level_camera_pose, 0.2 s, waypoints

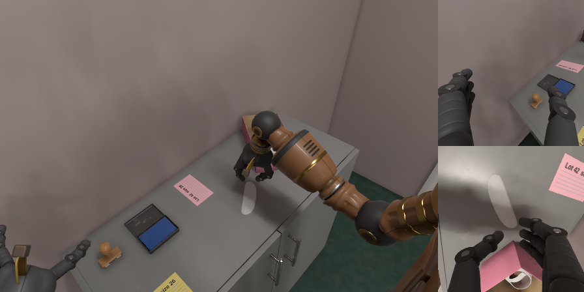R 73 707 647, -12 98 16, -89 -17 42, 27, tips 0 -22 144, 23 22 146, 0 22 146, -23 22 146. L -370 512 303, -26 31 92, 91 39 13, 126, tips 0 76 145, 23 -74 147, 0 -74 147, -23 -74 147. Camera 788, -3 67 75, 100 5 0
R518677412488598516411483542027t500500500i500500500m500500500r500500500 L408628326474531592591539513126t500500500i500500500m500500500r500500500

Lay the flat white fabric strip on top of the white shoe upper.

R520673414486597519419478554016t500504500i500497500m500497500r500497500 L407628326
